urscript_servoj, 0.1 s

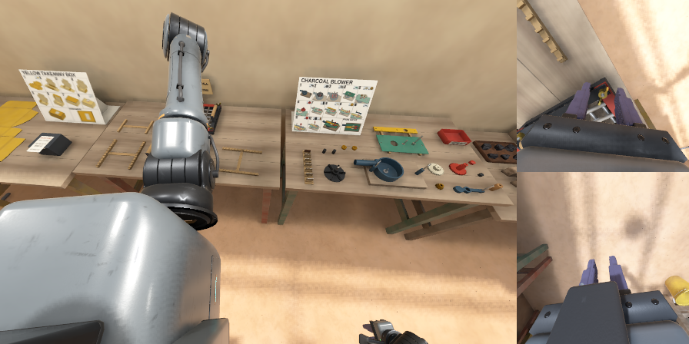R joints 58 10 -80 42 -68 -23 114, 554 -130 771, 0 0 -100, 0 -100 0, 24. L joints -3 109 -116 115 28 -3 -153, -101 567 878, 0 0 -100, -79 -62 0, 44. Torso joints 490. Base. Head 85 58. Camera 166 69 1609, 5 53 -85, 100 -9 0
servoj([1.0210, 0.1788, -1.3907, 0.7315, -1.1906, -0.4052, 1.9948]) # right
rq_move(190) # right
servoj([-0.0463, 1.9017, -2.0305, 2.0013, 0.4811, -0.0533, -2.6645]) # left
rq_move(135) # left
set_torso([0.490])
set_base([0.000, 0.000, 0.0000])
set_head([1.4821, 1.0114])

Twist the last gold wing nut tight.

servoj([-0.0044, 1.9125, -2.0560, 2.0052, 0.4600, -0.0497, -2.2197]) # left
set_base([0.000, 0.000, 0.0001])
